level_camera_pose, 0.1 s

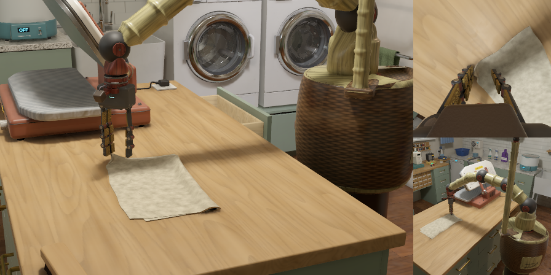R -238 562 1597, 0 100 0, 93 0 -36, 48. Camera 1505, 0 32 95, 100 0 0
R441641649500600500593500464048

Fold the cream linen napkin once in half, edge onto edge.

R440637649500600500593500464053
